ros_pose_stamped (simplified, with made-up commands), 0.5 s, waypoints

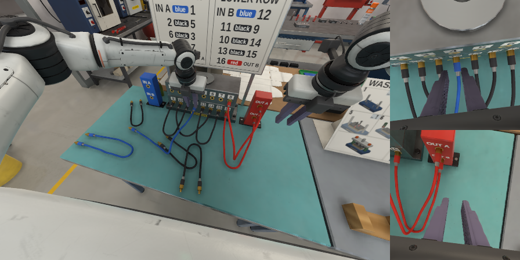R 484 -228 1048, 29 -3 -96, -11 -99 0, 25. L 606 109 961, 31 -3 -95, -9 -100 0, 25. Base. Head 10 52. Camera 144 13 1366, 61 11 -79, 17 -98 0
right_pose: {position: {x: 0.4835, y: -0.2281, z: 1.0476}, orientation: {x: 0.988, y: -0.053, z: 0.145, w: 0.009}}
right_gripper: {position: 0.0249}
left_pose: {position: {x: 0.6056, y: 0.1086, z: 0.9607}, orientation: {x: 0.987, y: -0.046, z: 0.156, w: 0.008}}
left_gripper: {position: 0.0247}
base: {forward: 0.0000, left: 0.0000, turn_left: 0.000}
head: {pan: 0.176, tilt: 0.906}

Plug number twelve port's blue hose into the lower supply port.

right_pose: {position: {x: 0.4834, y: -0.2279, z: 1.0477}, orientation: {x: 0.988, y: -0.054, z: 0.146, w: 0.006}}
left_pose: {position: {x: 0.5663, y: 0.1615, z: 0.9903}, orientation: {x: 0.987, y: 0.041, z: 0.157, w: -0.008}}
base: {forward: 0.0001, left: 0.0000, turn_left: -0.001}
head: {pan: 0.175, tilt: 0.905}
